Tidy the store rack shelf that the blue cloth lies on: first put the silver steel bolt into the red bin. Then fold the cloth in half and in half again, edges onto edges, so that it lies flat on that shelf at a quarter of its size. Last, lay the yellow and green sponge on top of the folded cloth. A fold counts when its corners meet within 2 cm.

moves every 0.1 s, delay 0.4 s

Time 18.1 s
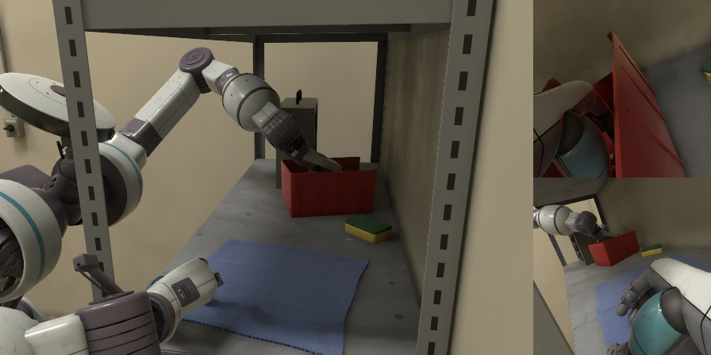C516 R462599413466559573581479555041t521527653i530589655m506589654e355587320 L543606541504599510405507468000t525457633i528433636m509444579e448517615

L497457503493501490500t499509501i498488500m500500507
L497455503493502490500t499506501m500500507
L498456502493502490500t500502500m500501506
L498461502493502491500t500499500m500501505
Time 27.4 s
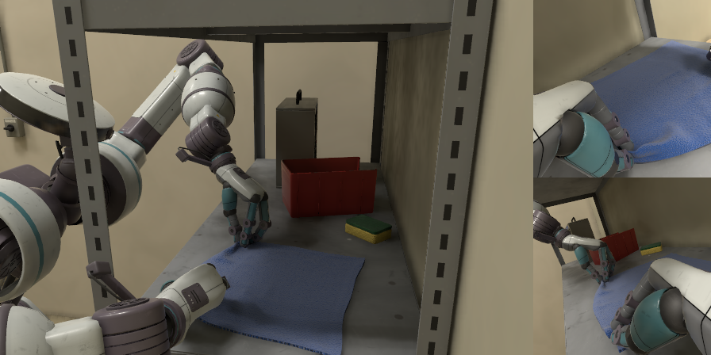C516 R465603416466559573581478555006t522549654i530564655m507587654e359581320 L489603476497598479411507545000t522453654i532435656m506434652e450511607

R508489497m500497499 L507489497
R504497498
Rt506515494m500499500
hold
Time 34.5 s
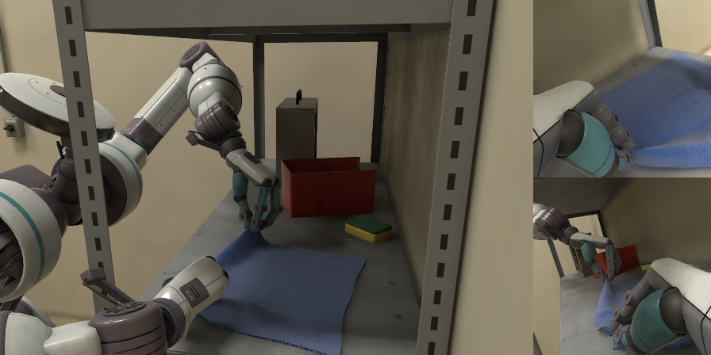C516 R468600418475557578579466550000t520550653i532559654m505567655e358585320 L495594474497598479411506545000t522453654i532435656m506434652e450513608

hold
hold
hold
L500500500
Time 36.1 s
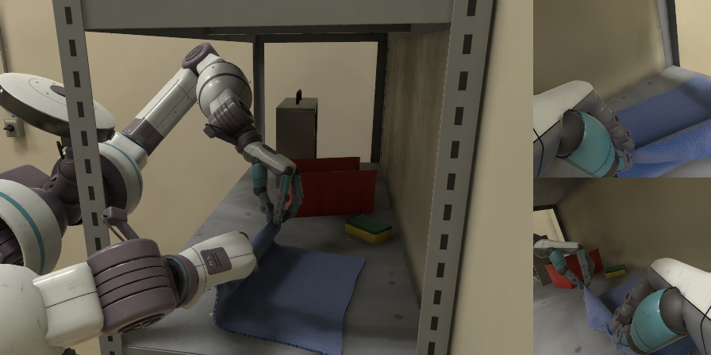C516 R483587409489565575593479531000t520551653i531560654m506567655e362581320 L509587469503595469409515538000t522453654i532435656m506434652e453513606

R532508485493517506500 L528511490496498497500
R533515485493517506500 L526516490496498497500
R529517488495514504500 L522517493496498498500
R517511493497508502500 L513511498
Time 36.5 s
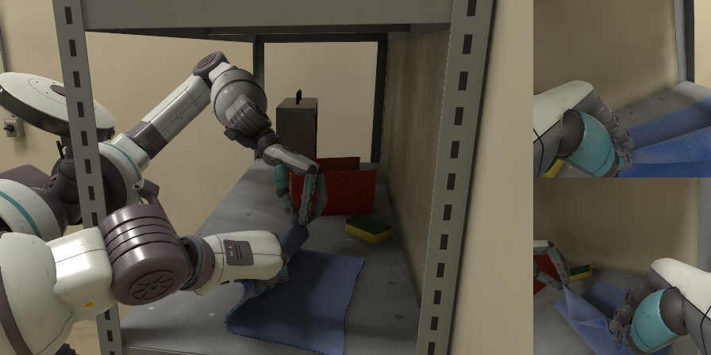C516 R496585403500571570599490511000t520551653i531560654m506568655e367575321 L522587465507592461408521533000t522453654i532435656m506434652e462521604

hold
L498498501
hold
R499501499
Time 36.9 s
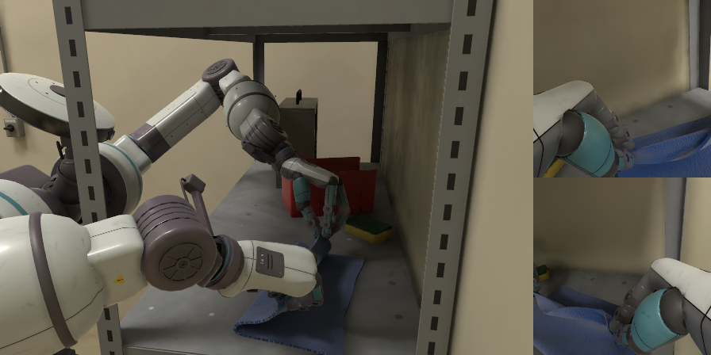C516 R510590397508576564599498489000t519551653i531560654m506568656e374568322 L532593460511589457408525529000t522453654i532435656m506434652e469526600

hold
R503504499499500501500 L502503501
R507511497498503501500 L504509500500500499500
R511518495498505502500 L507515500499500499500
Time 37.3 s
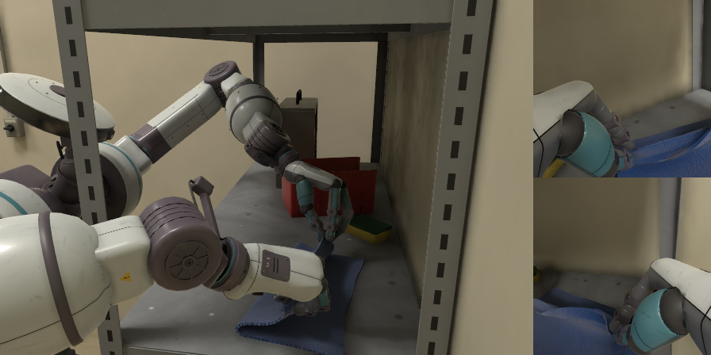C516 R511591397510577563599498486000t519551653i531560654m506568656e375567322 L533593460512589456408526528000t522453654i532435656m506434652e470527600

R512523495498505502500 L508520500499499499500
R510522496498503502500 L507519500
R505516498 L503513500
R500509499499501500500 L500507500
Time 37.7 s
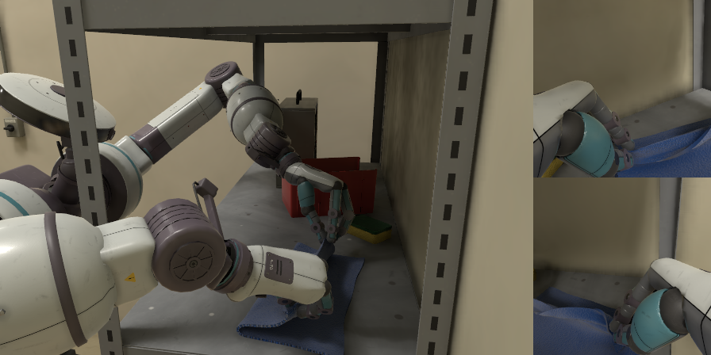C516 R513593396511578562599499485000t519551653i531560654m506568656e376566323 L534595460512589456408526528000t522453654i532435656m506434652e471528599

R498507499 L498505501
L499506501500500500500
L501506500
hold
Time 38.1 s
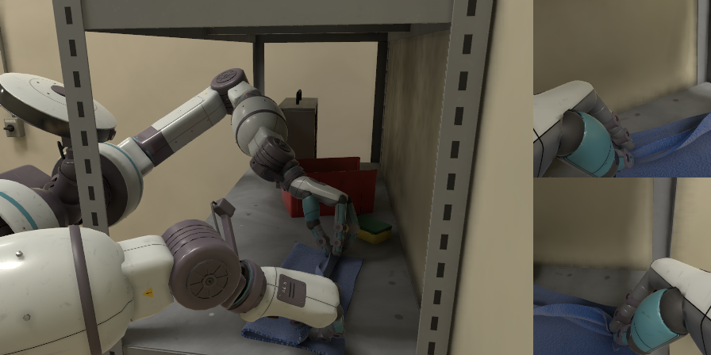C516 R517600395511579560598501480000t519551653i531560654m506568656e378565323 L537602459513588455408527527000t522453654i532435656m506434652e475532599

hold
R500507498
R500506498500499500500t504522491i498489495m500490495 L501502501t502478492i497518493m500501499
R499504498500499498500t503507496i499503499m500500497 L501497500500500500500t500499498i498498499m500486502
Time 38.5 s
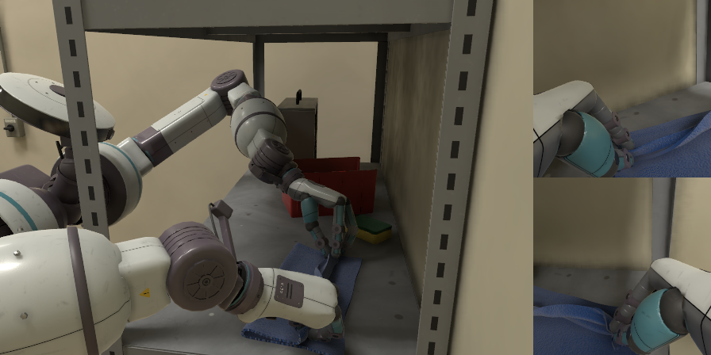C516 R517601395513579559598500479000t519551653i531560654m506568656e378565323 L536603459513588455408528527000t522453653i532434656m506434652e475533599

R500502498499500496500t502486500i500520502m500514499 L502493500500500499500t499528501i499469502m500470503
R501501498498500495500t502476501i500526501m500514499 L503493500t500537501i499455500m500465503
R503499498498500494500t501472502i500525501m500518500 L504495499500500499500t499541500i498461498m500475501
R505499498498500492500t500478500i499516499m500512500 L507497498500500499500t499528498m500483499
R509499497498500491500t500486499i499505500m500506500 L510499496500500498500t499519497i499495498
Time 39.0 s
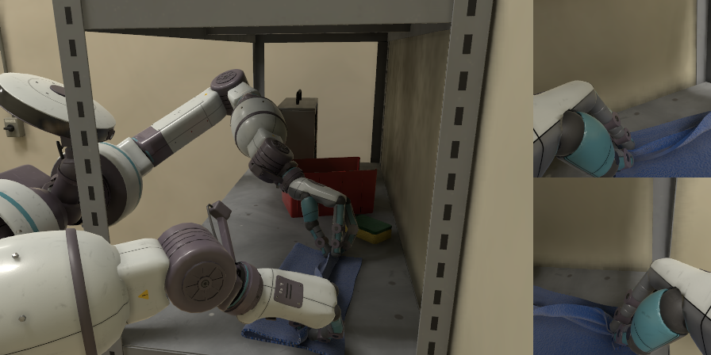C516 R517601395514579559598498480000t519551653i531561654m506569655e377566323 L536602459513588454408528527000t522453653i533434656m506431653e475533599

R513499496499500491500 L514501494499500498500t499512497e508508495
R516499494499500492500 L517501493e512516497
R517500494499500493500t499500500i500499500 L519502494499500499500t499502499m500499500e513519497
R517500494499500495500t499503500 L519502494t498498500e511514494
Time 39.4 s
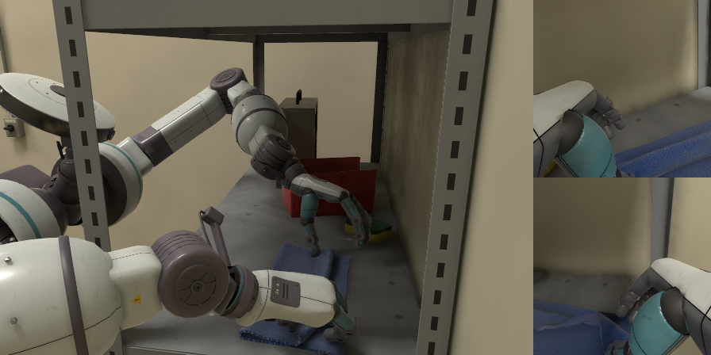C516 R518600394522579557597488479042t522526654i530589655m506588654e376568322 L539600459515588454408529527078t522492654i530391655m506395655e475532598

R517500494499500497500t499505500 L518501494500500498500t498496501
R515497495t499506500 L515498494t498494501
R512493496t499506500 L512493495t498494501
R507487498t499505500 L507486497t499494501e502504500
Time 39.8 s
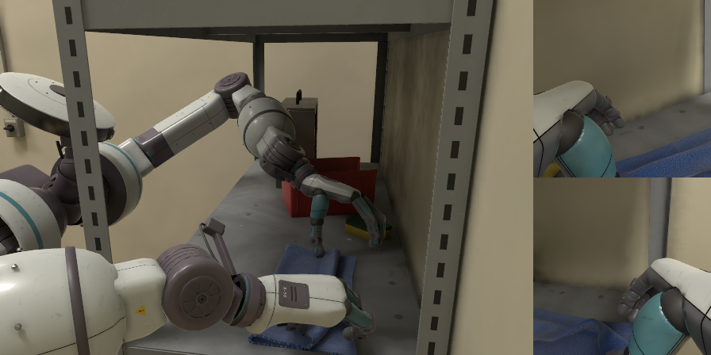C516 R525599392531577555595477480050t522518653i530589655m506589654e377568322 L545599456516587454409531527093t522504651i530390655m506390655e478536596

R503480499 L503479499t499495501e501506504
R504480503500499499500 L500478504499499500500t501497501e497500506
R512490512498495499500t500501501 L501478512499496500500e492494509
R517501516497494499500 L503482516499495500500t501500500
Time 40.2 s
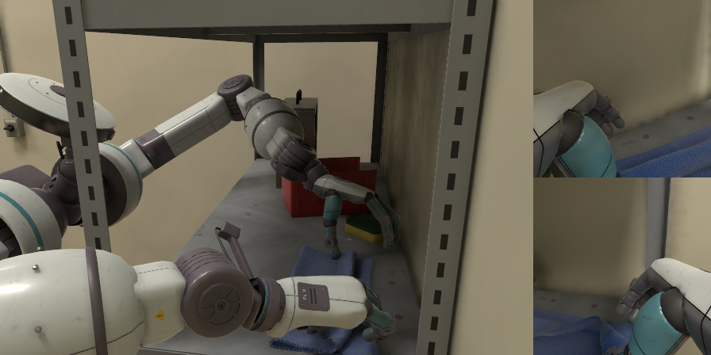C516 R531598389532577555595474480045t521524653i530589655m506589654e381565323 L551598454517587454409532527088t521498652i530390655m506390655e480537593

R513504511 L503492510499497501500
hold
R499500499 L499500499
hold
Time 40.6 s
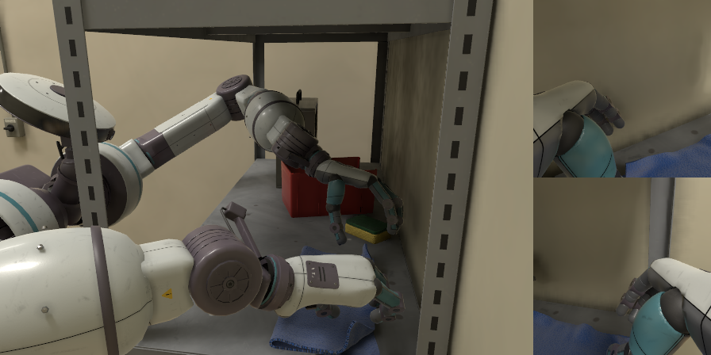C516 R534591391531577555595473483042t521527653i530589655m506589654e385562325 L552589456518587454408532524083t521494653i530390655m506390655e479537596

hold
R501500500 L501501500
L501501500
R500500499
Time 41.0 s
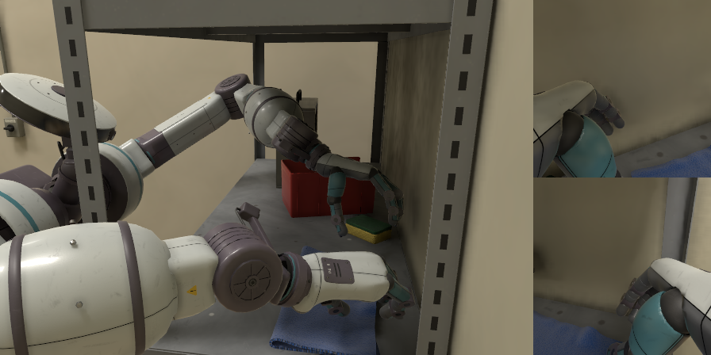C516 R537592394530578555595473487041t521527654i530589655m506589654e389561326 L553587458519586453408532521084t521494653i530390655m506390655e478536597

hold
hold
hold
R508501515496493498500 L497492519498493500500
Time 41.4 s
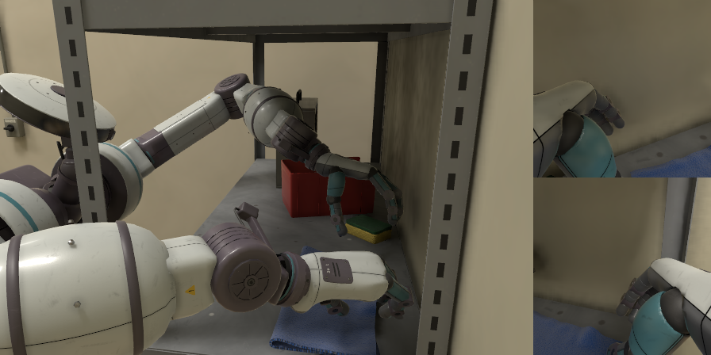C516 R537592394530578555595472487041t521527654i530589655m506589654e389561326 L553587458519586453408532521084t521494653i530390655m506390655e478536597

R515501529493486496500 L494484539496487500500
R515503535492483496500 L491482551495484500500
R510503529492483497500 L490487553495483501500e477505535
R504504521492483498500 L489490550495483501500e477507534
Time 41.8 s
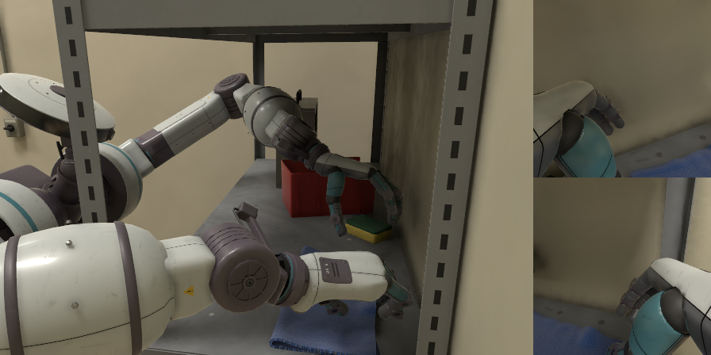C516 R537592394530578555595472487041t521527654i530589655m506589654e388561326 L553587458519586453408532521084t521494653i530390655m506390655e478536597

R500503514492482499500 L489492548496484500500e477507532
R495502509492482499500 L489492547496484500500e477507529
R491499506492482500500 L489493546496485500500e478507526
R487498502491483500500 L490494540497487500500e481507522
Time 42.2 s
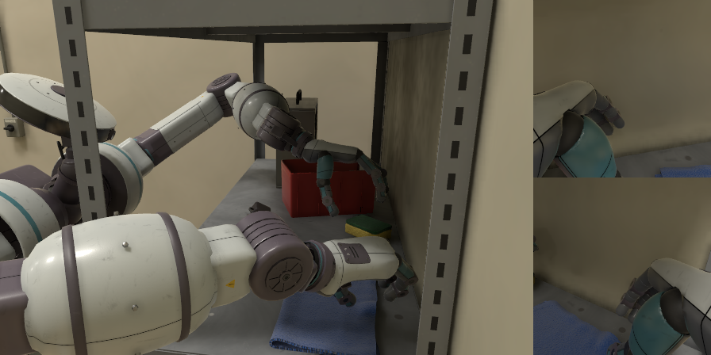C516 R542593406522583551594468511041t521528654i530589655m506589654e401561329 L550581477529583453405532499084t521494653i530390655m506390655e469537610

R485496499491483500500 L492495532498490500500
R483498495491483501500 L494497523499492500500
R482497492491483501500 L496498517499494500500
R480496491491483500500 L498500509
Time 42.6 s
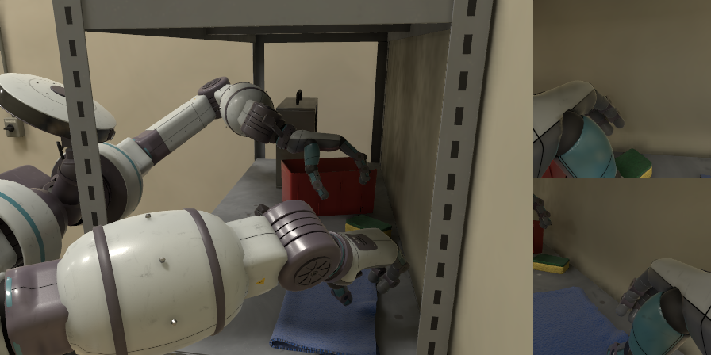C516 R540594410511589545587470539041t521528654i530589655m506589654e408564330 L546577497539580454408531475084t521494653i530390655m506390655e460540623

R479496490490483500500
R477497489490483500500
R477498488490483500500
R477500486490484499500
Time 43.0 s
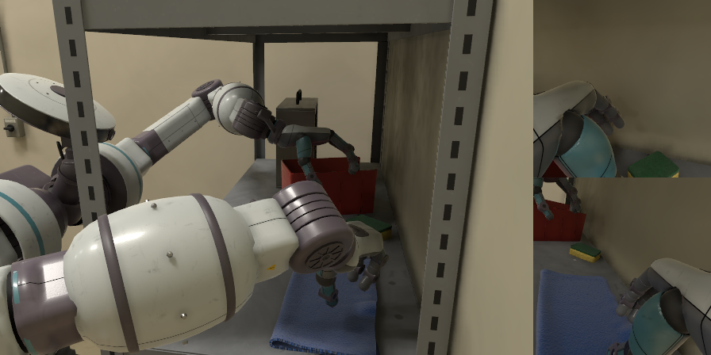C516 R532593408501594534574476563041t521528654i530589655m506589654e410564331 L544575508545578457412531464084t521494653i530390655m506390655e454543629

R477502486491485499500e496501498
R479506488492487499500e495504497
R483509490493489499500
R489512493495493499500
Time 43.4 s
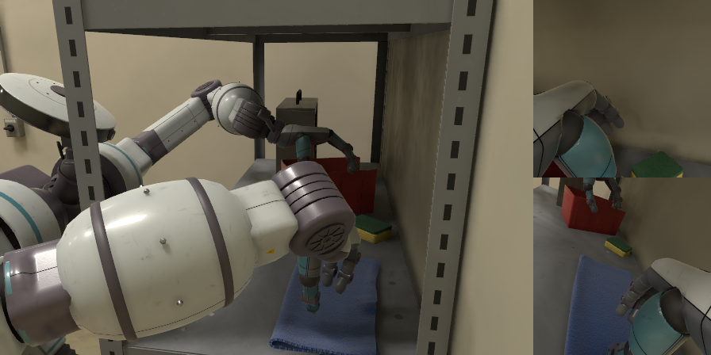C516 R522592403496598520556486582041t521528654i530589655m506589654e410562331 L543575509545578457412531463084t521494653i530390655m506390655e454543630

R493512495497496500500
R497509498
hold
R500500500
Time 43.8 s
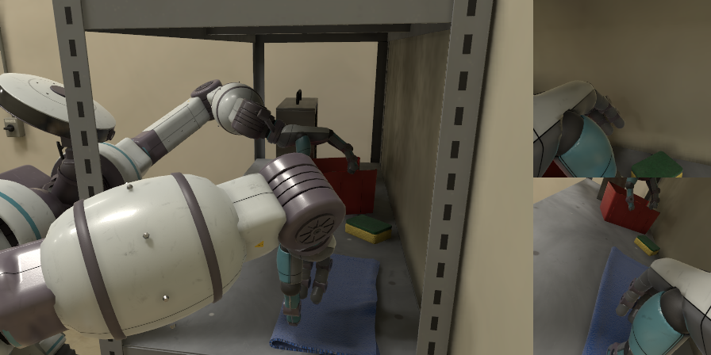C516 R514594398496600508538494592041t521528654i530589655m506589654e407563330 L543575508545578457412531463084t521494653i530390655m506390655e454543630

hold
hold
hold
hold
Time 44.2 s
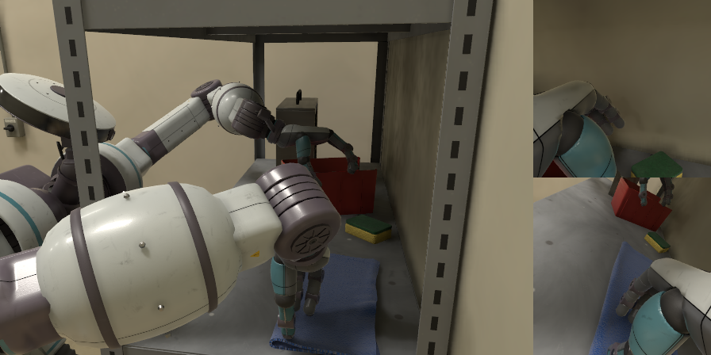C516 R512598396496600505535497594041t521528654i530589655m506589654e406564330 L543575508545578457412531463084t521494653i530390655m506390655e454543630

R501500501
hold
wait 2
R501500499500499499500 L500500490499501501500
R503500498500499498500 L500501478499503503500
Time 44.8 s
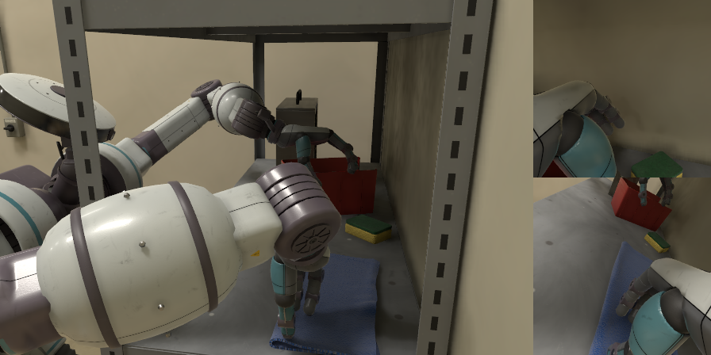C516 R512598397496600505535497594041t521528654i530589655m506589654e406564330 L543575508545578457412531463084t521494653i530390655m506390655e454543630

R506501497499499498500 L501502466499505505500
R507501496499498497500 L501503459499507506500e519488476
R508500496499498496500 L502505454499509507500e522490473
R508500496499498496500 L502507452499510508500e523491470
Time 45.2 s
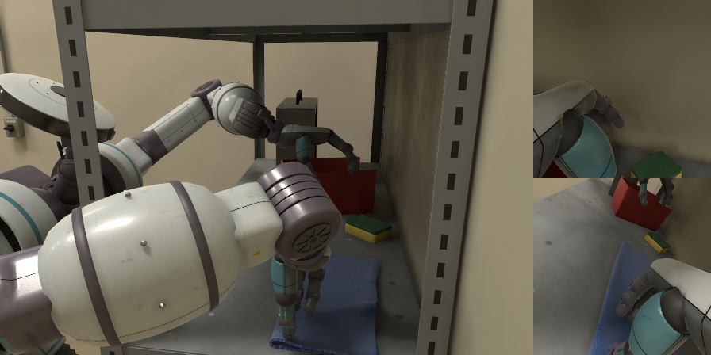C516 R512598397496600505534497594041t521528654i530589655m506589654e406564330 L543575507545578457412530463084t521494653i530390655m506390655e455542629

R508500496498498496500 L503508451499510508500e523492468
R508500496498498496500 L504510450498510508500e524495467
R508500496499498496500 L505513451499511509500e524498467
R508500497499498496500 L506517453499511509500e524501467
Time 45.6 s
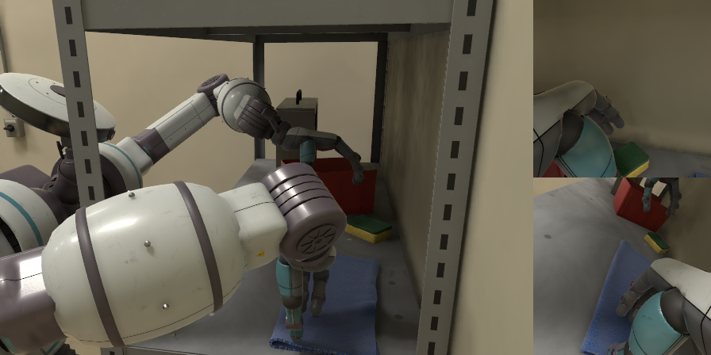C516 R515598395500600504532496595041t521528654i530589655m506589654e407564330 L543577491533581452407522472084t521494653i530390655m506390655e462537619

R508501497499498496500 L506521456500511509500e524506468
R508500497499498496500 L506523461500510508500
R507500497499498497500 L505525471500508506500
R505500498499499498500 L504524480499506504500
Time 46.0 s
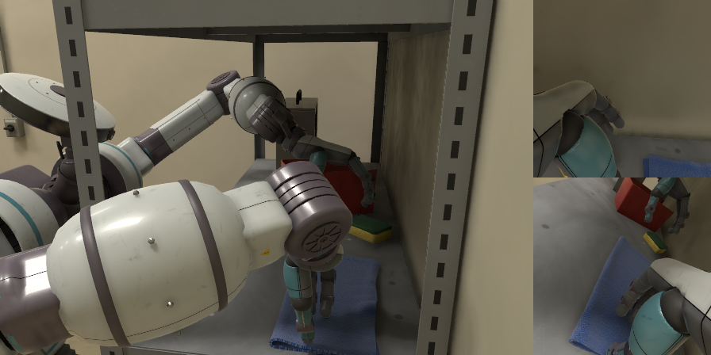C516 R519598394506600502529497596041t521528654i530589655m506589654e409564331 L544581470515584448401509486084t521494653i530390655m506390655e472534604

R503500499499499498500 L502521489499503502500
R502500499 L501516496500501501500
R501499499500500499500 L500509499
hold
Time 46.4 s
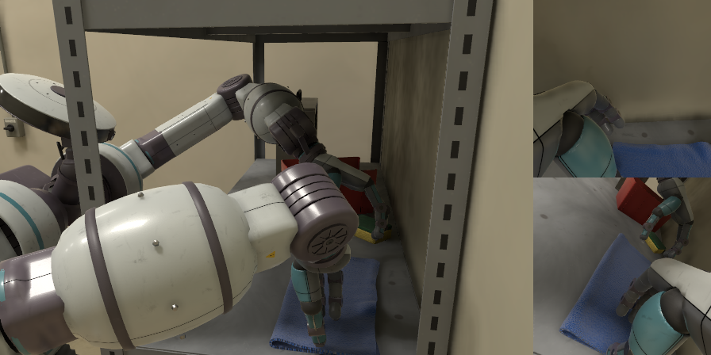C516 R522598392511599500526497597041t521528654i530589655m506589654e410564331 L545591453498585447400497500084t521494653i530390655m506390655e481537591

R500500500
hold
R500501501 L500500500
R501505501 L500503500
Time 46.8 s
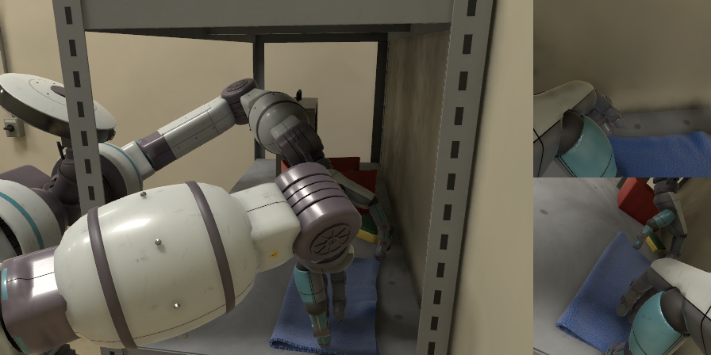C516 R523598391513599500525497597041t521528654i530589655m506589654e410564331 L546598450494585447400495503084t521494653i530390655m506390655e484539589

R502508502 L500505499
R503510502 L501506499
R502510502 L501505499
R501508501 L501505500
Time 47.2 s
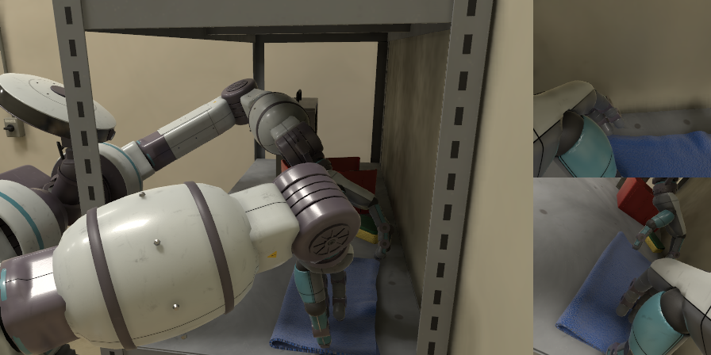C516 R523598392513599500525497597041t521528654i530589655m506589654e410564331 L546598450494585447400495503084t521494653i530390655m506390655e484539589

R500506500 L500505500
Rt501499499 L500505499
L500505499
L501505499
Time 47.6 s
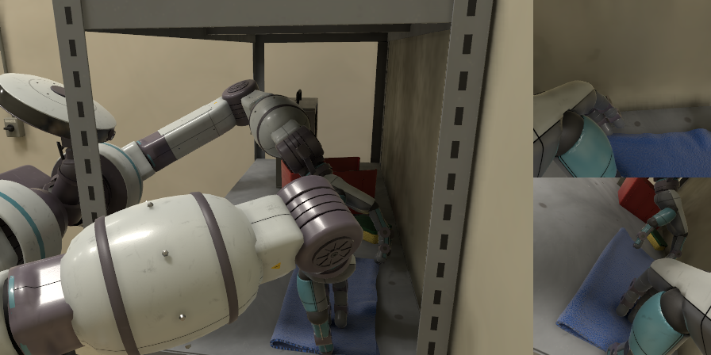C516 R524602392513599500525497597041t521528654i530588655m506589654e411565331 L546601450494585447400495503084t521494653i530390655m506390655e485540588

R500503500
hold
Rm500500501
Rt501500501i501501500
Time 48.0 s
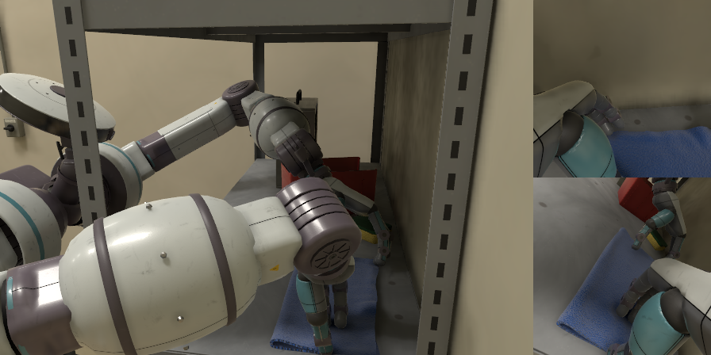C516 R524602392513599500525496597041t521527653i530588655m506589654e410566331 L545602450495585447400496503084t521494653i530390655m506390654e485541588

hold
Ri501502500
L501503501
L501503503
L501502506
Ri500501501 L502502508m498499500
Rm500500499 L502502508
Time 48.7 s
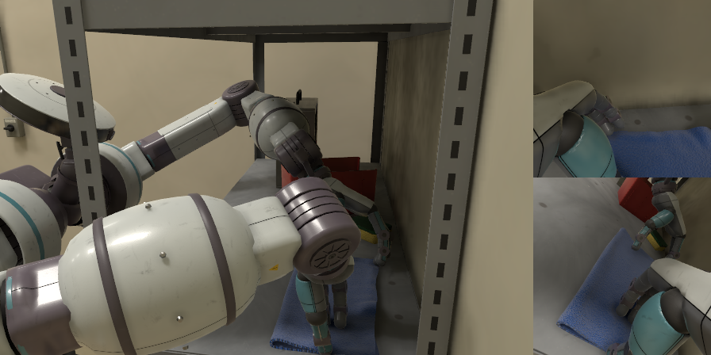C516 R524602392513599500525496597041t521527653i530589654m506589655e410566331 L546602450495585447400496503084t521494653i530390655m506390654e485541588

L502502506
L501502504m498499501
hold
Rt501499500 L502503502
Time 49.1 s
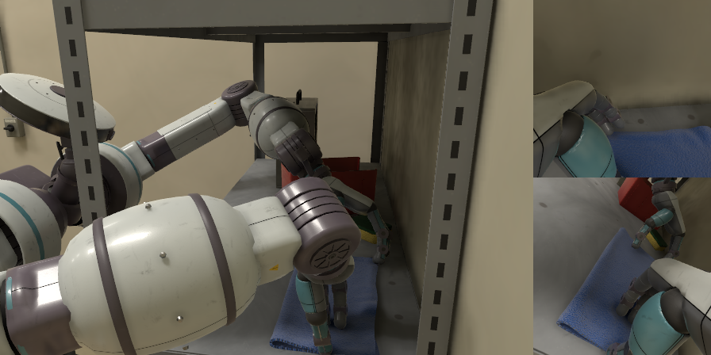C516 R524602392513599500525497597041t521527653i530589655m506589655e410566331 L546602452495585447400496503084t521494653i530390655m506390654e484541590

Rm501500500 L502503501
R501504500i500502500
hold
L501502501m499499500
